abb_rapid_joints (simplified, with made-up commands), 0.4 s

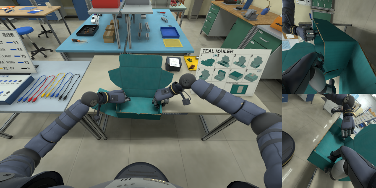R joints 56 41 -67 98 89 -64 -44, 481 -93 48, 0 0 -100, 0 100 0, 4, tips 15 37 123, 22 55 124, 6 55 123, -10 44 58, -21 40 53. L joints 17 40 -31 113 53 -48 -72, 538 144 49, 73 0 -68, 3 100 2, 30, tips 15 -16 112, 16 -78 112, 6 -43 70, -10 -41 60, -22 -40 55. Torso joints 680. Base. Head 2 50. Camera 125 3 586, 64 3 -77, 4 -100 0
T_ROB_R: MoveAbsJ [55.5,41.2,-67.1,98.3,89.3,-64.0,-43.8], v10, fine, tool0;
T_ROB_R: g_MoveTo 3.7;
T_ROB_R: Set_thumb [15.0,36.5,123.4];
T_ROB_R: Set_index [22.5,55.3,123.5];
T_ROB_R: Set_middle [5.6,55.2,122.5];
T_ROB_R: Set_ring [-10.0,43.9,58.2];
T_ROB_R: Set_little [-21.1,39.9,53.4];
T_ROB_L: MoveAbsJ [17.0,39.9,-30.6,113.0,52.9,-47.6,-72.2], v10, fine, tool0;
T_ROB_L: g_MoveTo 30.1;
T_ROB_L: Set_thumb [15.3,-15.5,111.6];
T_ROB_L: Set_index [15.8,-78.0,112.1];
T_ROB_L: Set_middle [6.4,-43.2,69.9];
T_ROB_L: Set_ring [-10.1,-40.9,60.5];
T_ROB_L: Set_little [-21.9,-39.8,54.6];
Set_torso [679.9];
Set_base [0.0,0.0,0.0];
Set_head [2.4,50.5];

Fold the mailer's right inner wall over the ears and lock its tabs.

T_ROB_R: MoveAbsJ [54.9,40.9,-67.5,97.5,89.3,-63.8,-44.1], v20, fine, tool0;
T_ROB_R: g_MoveTo 0.0;
T_ROB_R: Set_thumb [17.0,54.5,117.4];
T_ROB_R: Set_index [22.4,50.5,121.7];
T_ROB_R: Set_middle [5.7,52.4,121.6];
T_ROB_R: Set_ring [-10.0,43.1,55.5];
T_ROB_R: Set_little [-21.1,40.9,51.4];
T_ROB_L: MoveAbsJ [17.4,40.0,-30.5,113.4,53.0,-48.2,-71.7], v10, fine, tool0;
T_ROB_L: g_MoveTo 43.9;
T_ROB_L: Set_thumb [12.7,-7.2,120.0];
T_ROB_L: Set_index [14.9,-87.8,121.3];
T_ROB_L: Set_middle [6.4,-43.3,73.2];
T_ROB_L: Set_ring [-9.9,-41.1,65.3];
T_ROB_L: Set_little [-20.7,-38.7,59.6];
